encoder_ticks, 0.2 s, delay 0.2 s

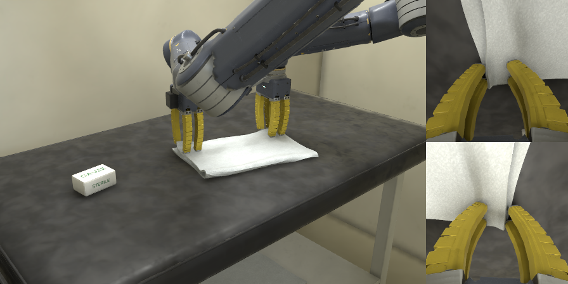R joints 57 -8 -77 41 83 -92 -13, 641 93 15, -1 0 -100, 100 0 -1, 33. L joints 38 28 -37 68 77 -109 -36, 642 342 16, 0 0 -100, -100 0 0, 34. Camera -363 757 474, 83 -40 -38, -44 -90 0
2702,1953,1170,2515,2997,1004,1899,33,2485,2368,1628,2823,2927,805,1634,34

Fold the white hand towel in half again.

2725,1986,1182,2595,3029,937,1957,52,2506,2371,1643,2851,2964,733,1710,51
